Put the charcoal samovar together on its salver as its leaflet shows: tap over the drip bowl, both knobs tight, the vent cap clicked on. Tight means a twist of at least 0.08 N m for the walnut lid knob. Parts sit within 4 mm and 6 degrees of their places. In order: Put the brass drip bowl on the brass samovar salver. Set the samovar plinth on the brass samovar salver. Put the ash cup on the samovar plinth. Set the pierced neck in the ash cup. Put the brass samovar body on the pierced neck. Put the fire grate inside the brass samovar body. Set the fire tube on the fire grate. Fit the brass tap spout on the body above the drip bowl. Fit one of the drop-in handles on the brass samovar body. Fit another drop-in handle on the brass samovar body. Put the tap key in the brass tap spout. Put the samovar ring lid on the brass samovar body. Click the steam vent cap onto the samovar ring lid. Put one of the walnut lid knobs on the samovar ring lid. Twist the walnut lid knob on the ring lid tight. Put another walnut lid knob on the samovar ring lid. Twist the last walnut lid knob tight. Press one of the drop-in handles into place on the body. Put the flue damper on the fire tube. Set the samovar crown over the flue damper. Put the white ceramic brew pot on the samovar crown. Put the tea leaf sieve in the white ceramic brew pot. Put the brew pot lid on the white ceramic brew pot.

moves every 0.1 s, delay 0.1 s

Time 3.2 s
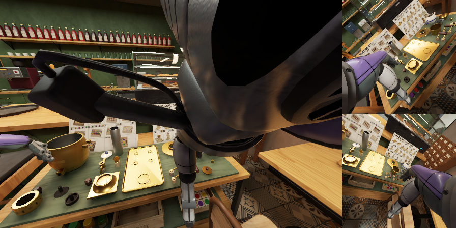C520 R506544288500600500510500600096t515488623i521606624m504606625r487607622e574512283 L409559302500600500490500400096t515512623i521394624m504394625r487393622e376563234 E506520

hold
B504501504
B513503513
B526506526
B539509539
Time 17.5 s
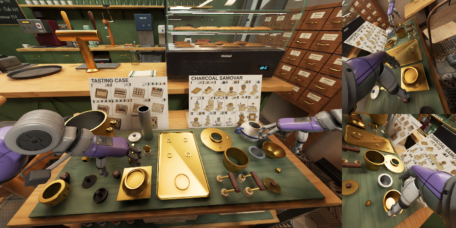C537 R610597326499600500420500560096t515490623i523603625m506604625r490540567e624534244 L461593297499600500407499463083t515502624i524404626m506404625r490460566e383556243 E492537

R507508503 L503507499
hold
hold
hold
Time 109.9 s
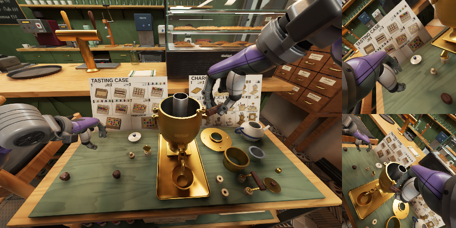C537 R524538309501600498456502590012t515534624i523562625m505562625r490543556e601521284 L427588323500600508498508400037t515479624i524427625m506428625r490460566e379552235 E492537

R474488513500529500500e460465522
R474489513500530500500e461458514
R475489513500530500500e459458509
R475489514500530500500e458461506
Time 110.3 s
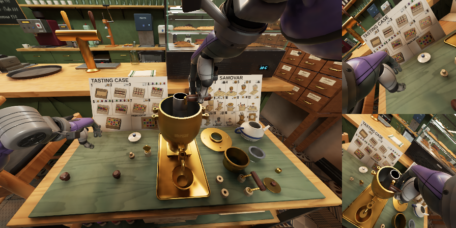C537 R514533314500600498497502600012t515534624i523562625m505562625r490543556e584505291 L424589324500600509506509401037t515479624i524427625m506428625r490460566e379552235 E492537

R475491514500529500500e456470506 L500500500
R474491513500529500500e453469502
R474491513500529500500e452474501
R475491513500529501500e452476497
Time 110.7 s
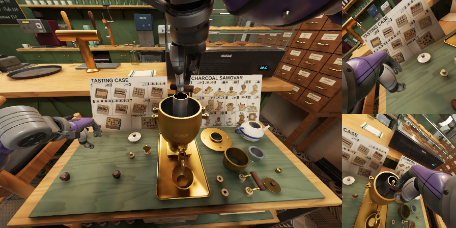C537 R503529320499600497539503592012t515534624i523562625m505562625r490543556e565493292 L424589324500600509506509401037t515479624i524427625m506428625r490460566e379552235 E492537

R475492513500529501500e451480495
R475493513501529500500e449485494
R474495513501529500500e447488492
R474499514501529500500e445490488
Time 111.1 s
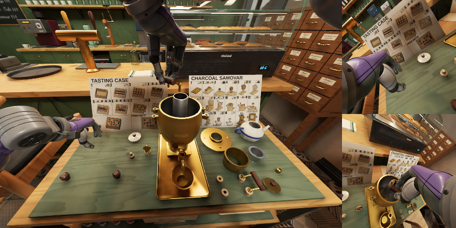C537 R493526325498600498573503568012t515534624i523562625m505562625r490543556e544486290 L424589324500600509506509401037t515479624i524427625m506428625r490460566e379552235 E492537

R475503514500529500500e443494485
R475509513500529501500e442503486
R475517513501529501500e438512487
R477528512501526500500e446525491
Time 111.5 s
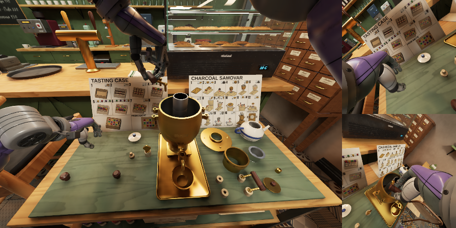C537 R482529331496600498595504531012t515534624i523562625m505562625r490543556e519487284 L424589324500600509506509401037t515479624i524427625m506428625r490460566e379552235 E492537

R481539510501521500500e459534501
R487543507501514501500e477530508
R494537504501507501500e494520511
R499524502501503500500
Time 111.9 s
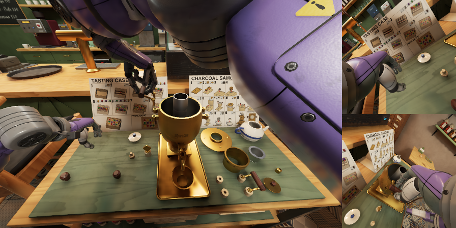C537 R475544334496600500600504505012t515534624i523562625m505562625r490543556e509499285 L424589324500600509506509401037t515479624i524427625m506428625r490460566e380552235 E492537

R500512500500501500500
hold
hold
hold
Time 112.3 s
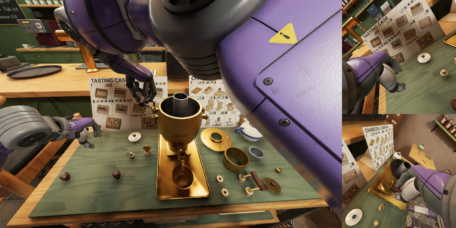C537 R475549335496600500600504504012t515534624i523562625m505562625r490543556e509500287 L424589324500600509506509401037t515479624i524427625m506428625r490460566e379552235 E492537

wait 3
R500504501
R501509501
R501511501e503506507
R500509500e504507507
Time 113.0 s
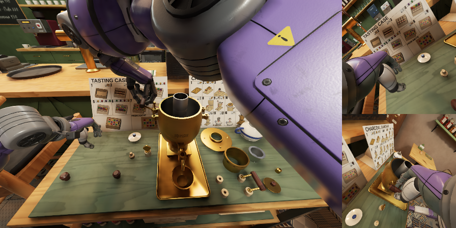C537 R475552335496600500600504504012t515534624i523562625m505562625r490543556e510501288 L424589324500600509506509401037t515479624i524427625m506428625r490460566e379552235 E492537

R500508500e503506506
R500509500e503506505
R501509500e503505505
R501509500e503505505
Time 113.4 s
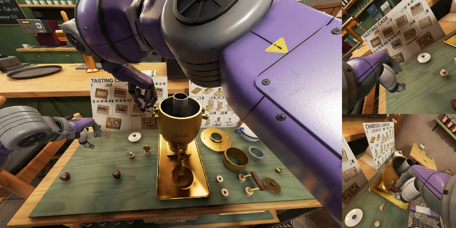C537 R475555335496600500600504504012t515534624i523562625m505562625r490543556e511504290 L424588324500600509506509401037t515479624i524427625m506428625r490460566e379552235 E492537

hold
R500501500499500500500
hold
hold
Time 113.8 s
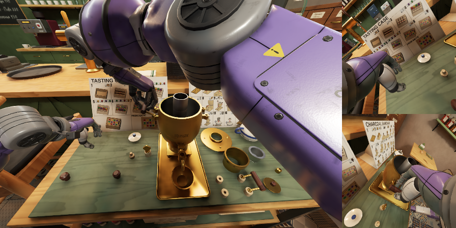C537 R475556335496600499600504504012t515534624i523562625m505562625r490543556e511505291 L424589324500600509506509401037t515479624i524427625m506428625r490460566e379552235 E492537

hold
Rt501511497i499494498m500494498
Rt500501500i500499500m500499500
Rt500499500i500501500m500501500
Rt500499500i500502500m500502500
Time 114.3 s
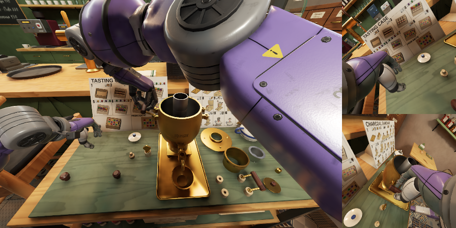C537 R475556335496600499600504504016t514532625i524563625m506563625r490543556e511505291 L424589324500600509506509401037t515479624i524427625m506428625r490460566e379552235 E492537

Rt500499500i500503500m500503500
Rt500498500i500503500m500503500
Rt500492499i500506500m500506500r500499504
Rr500497506
Rt501495500r500498508
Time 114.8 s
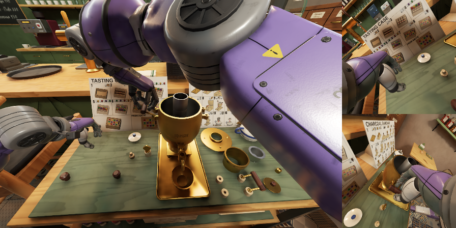C537 R475556335496600499600504504025t514527624i523568625m506568625r490542558e511505291 L424589324500600509506509401037t515479624i524427625m506428625r490460566e379552235 E492537

Rm501501500
R500495500r500500504
R500485500
R500476500e494488490
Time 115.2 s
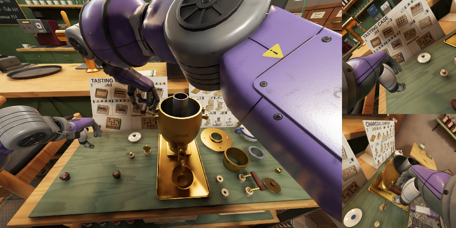C537 R475555335496600499600504504031t515524624i523570625m506570625r490540565e511504290 L424589324500600509506509401037t515479624i524427625m506428625r490460566e379552235 E492537

R500472499e489484485
R501465499500498500500e488481481
R503457498500496500500e487478478
R510453496500491500500e501467478
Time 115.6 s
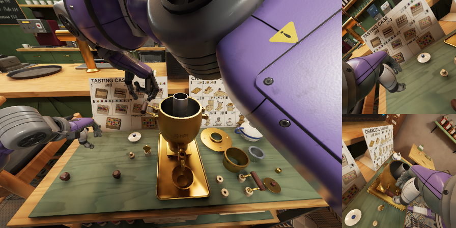C537 R476542335496600499600504505031t515524624i523570625m507570625r490540566e507496283 L424589324500600509506509401037t515479624i524427625m506428625r490460566e379552235 E492537

R519455493500483499500e526457483
R528467490500477499500e553456495
R532481488500472500500e571466506
R532495487500470500500e575481511
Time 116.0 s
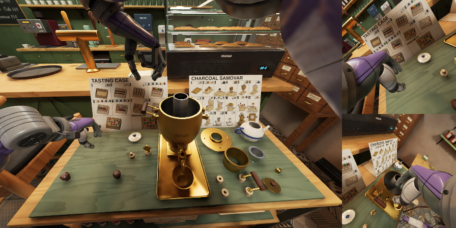C537 R484526332497600499595503531031t515524624i523570625m507570625r490540566e525480280 L424589324500600509506509401037t515479624i524427625m506428625r490460566e379552235 E492537

R532505486500469500500e573492510
R532512486500470500500e568499507
R532517486500471500500e565509508
R532521486499470499500e565522512
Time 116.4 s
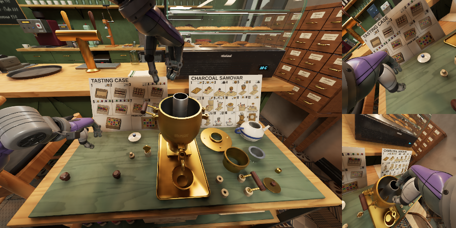C537 R497529326498600499573503568031t515524624i523570625m507570625r490540566e554479284 L424589324500600509506509401037t515479624i524427625m506428625r490460566e379552235 E492537

R533523486499470499500e564531512
R534522486499470500500e563537508
R533521486500471500500e561536499
R532522486500471500500e557540494
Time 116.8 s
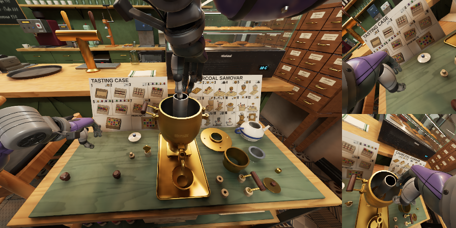C537 R511537320499600498538502592031t515524624i523570625m507570625r490540566e580493286 L424589324500600509506509401037t515479624i524427625m506428625r490460566e379553235 E492537

R533523486500470500500e558540485
R533522487500470500500e555543479
R533521487500470500500e552545472
R534522486500470500500
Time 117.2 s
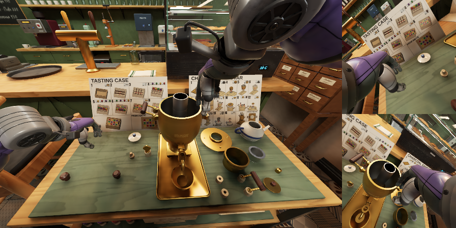C537 R524546315500600499496501600031t515524624i523570625m507570625r490540566e603510278 L424589324500600509506509401037t515479624i524427625m506428625r490460566e379552235 E492537

R534522486499470500500
R533522486500470500500
R532522487500470500500
R533522486500470500500
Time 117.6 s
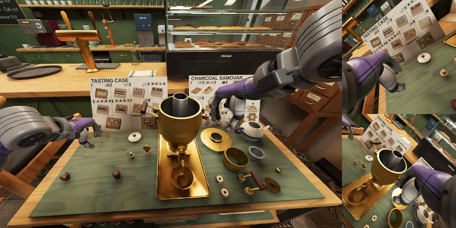C537 R538556309500600499455501589031t515524624i523570625m507570625r490540566e619526258 L424589324500600509506509401037t515479624i524427625m506428625r490460566e379552235 E492537

R533521486500470500500
R534522486500470500500
R534522487500469500500
R533522487500470500500
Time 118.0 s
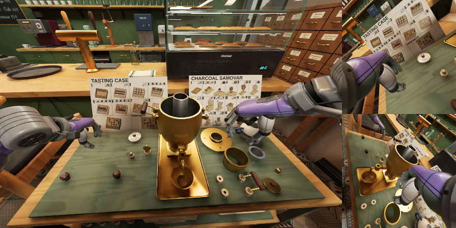C537 R552565303500600499422501563031t515524624i523570625m507570625r490540566e625533240 L424589324500600509506509401037t515479624i524427625m506428625r490460566e379552235 E492537

R533522487500469500500
R533526487500469500500e501508484
R533531487500470500500e501508490 Le500497501
R530539488500473500500
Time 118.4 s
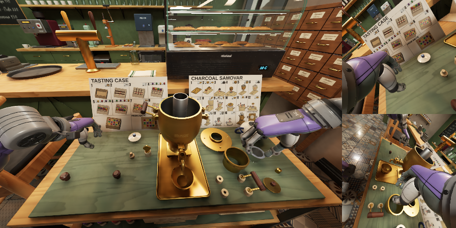C537 R565574298500600500403500524031t515524624i523570625m507570625r490540566e626536232 L424588324500600509506509401037t515479624i524427625m506428625r490460566e379552235 E492537

R525546491501477500500
R516547493500484499500
R509539496500491499500
R503525499
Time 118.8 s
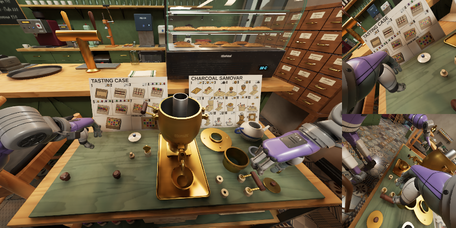C537 R574593294499600500400499496031t515524624i523570625m507570625r490540566e626537232 L424589324500600509506509401037t515479624i524427625m506428625r490460566e379552235 E492537

R501511500
hold
hold
hold
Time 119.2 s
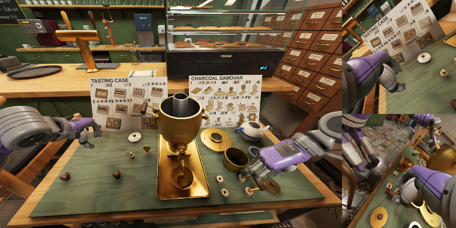C537 R575597294500600500400500495031t515524624i523570625m507570625r490540566e626537233 L424589324500600509506509401037t515479624i524427625m506428625r490460566e379552235 E492537

hold
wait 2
R500508500t500498500i500502500m500502500
R500517500
R500522500
